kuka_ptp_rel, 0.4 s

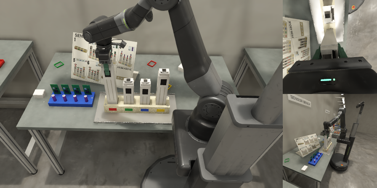R joints -66 40 79 2 64 -25, 321 452 281, -4 -3 -100, -100 0 4, 45. Torso joints 499. Base. Camera -469 282 926, 70 0 -72, 2 -100 2

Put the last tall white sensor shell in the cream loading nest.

PTP_REL {A1 -1.03, A2 -0.12, A3 5.31, A4 -1.33, A5 -7.64, A6 1.58}
GRIP(33.8)
